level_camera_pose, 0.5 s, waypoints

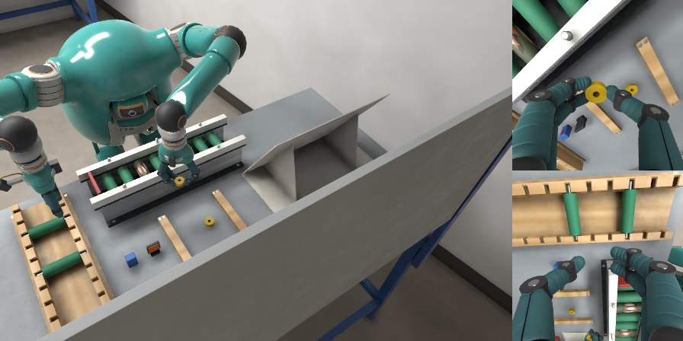R -444 800 574, 0 100 -1, -56 1 83, 32, tips 0 -25 145, 12 24 146, -12 24 146. L -168 859 715, 0 100 1, 99 0 -13, 17, tips 0 18 145, 12 -16 145, -12 -17 146. Base. Camera 984, 4 75 66, 100 -5 0
R389700394500600499444501583032t500500500i500500500m500500500 L458715429500600501599500487017t500500500i500500500m500500500 B500500500

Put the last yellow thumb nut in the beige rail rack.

L466734408500600500563500422003t500480491i500512495m500515494
